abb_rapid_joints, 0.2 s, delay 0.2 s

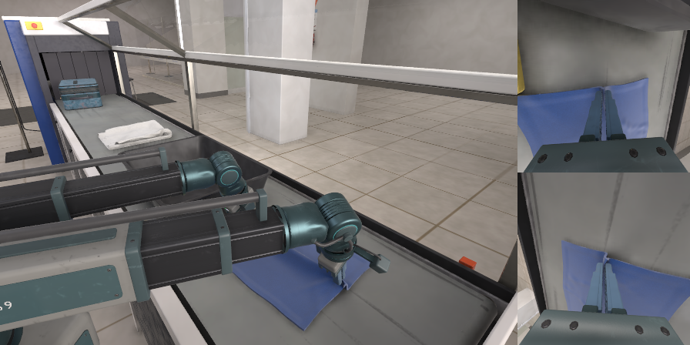R joints 65 95 65 17 -72 -122, 376 -719 36, 39 -16 -91, -72 56 -41, 4. L joints -57 147 191 -14 -69 -67, 548 -488 37, 39 -17 -91, 72 -55 41, 5. Torso joints 514. Camera -138 -611 529, 90 13 -42, 13 -99 -1
T_ROB_R: MoveAbsJ [65.4,94.7,64.8,17.3,-72.0,-121.9], vmax, fine, tool0;
T_ROB_R: g_MoveTo 3.7;
T_ROB_L: MoveAbsJ [-56.7,147.1,190.6,-14.4,-69.2,-66.7], vmax, fine, tool0;
T_ROB_L: g_MoveTo 5.2;
Set_torso [514.5];

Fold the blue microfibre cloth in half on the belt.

T_ROB_R: MoveAbsJ [68.2,84.0,54.5,32.1,-62.2,-134.2], vmax, fine, tool0;
T_ROB_R: g_MoveTo 1.7;
T_ROB_L: MoveAbsJ [-59.4,126.3,169.2,-27.8,-57.8,-54.6], vmax, fine, tool0;
T_ROB_L: g_MoveTo 7.1;
